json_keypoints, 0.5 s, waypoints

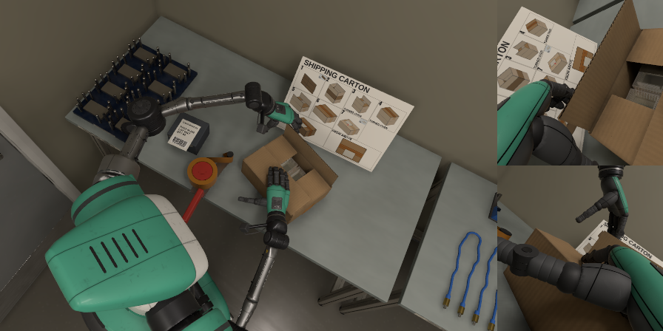R 527 81 894, 41 52 -75, 46 58 67, 81, tips 119 14 59, 22 110 123, 6 111 123, -13 110 120, -29 103 103. L 644 203 996, 3 -2 -100, -86 51 -3, 96, tips 15 13 123, 21 -107 124, 4 -106 126, -12 -107 122, -28 -104 102. Base. Camera 105 -218 2122, 30 30 -91, 82 -57 8
{"right": {"points": [477.6, 17.9, 983.8, 503.6, 51.2, 860.6, 550.5, 110.3, 928.0], "thumb": [118.9, 14.5, 58.8], "index": [22.2, 109.9, 122.6], "middle": [6.2, 111.4, 123.2], "ring": [-13.2, 110.2, 120.1], "little": [-29.1, 103.3, 102.5]}, "left": {"points": [640.6, 205.2, 1115.4, 594.6, 233.0, 993.5, 694.0, 173.3, 997.5], "thumb": [15.1, 12.7, 122.9], "index": [20.7, -106.6, 123.6], "middle": [4.1, -106.2, 125.7], "ring": [-12.4, -107.0, 121.8], "little": [-28.5, -104.4, 102.2]}, "base": [0.0, 0.0, 0.000]}

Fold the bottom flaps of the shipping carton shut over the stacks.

{"right": {"points": [476.9, 18.9, 981.4, 503.2, 53.0, 859.7, 547.8, 109.1, 922.3], "thumb": [118.9, 14.4, 58.9], "index": [19.0, 103.8, 124.9], "middle": [0.0, 104.3, 127.9], "ring": [-12.5, 109.3, 120.8], "little": [-27.7, 103.9, 102.6]}, "left": {"points": [595.7, 204.9, 1105.1, 554.0, 230.9, 981.2, 652.7, 170.6, 989.5], "thumb": [15.2, 12.8, 123.0], "index": [21.7, -99.3, 125.8], "middle": [4.1, -106.7, 125.3], "ring": [-12.3, -107.2, 121.6], "little": [-28.3, -103.8, 102.5]}, "base": [-0.1, -0.1, 0.000]}
